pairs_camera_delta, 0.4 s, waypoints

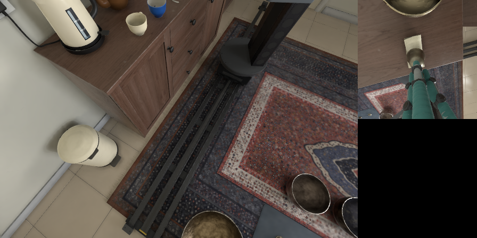R 268 -1151 842, 0 37 93, 7 -93 37, 21. Base. Camera 1297, 0 -37 -93

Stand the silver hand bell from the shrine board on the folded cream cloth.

position x=+0 y=+2 z=+5 rotation rx=+0.1 ry=+0.0 rz=-0.1 grip=-21 | base forward=+0 left=+0 turn_left=+0.0
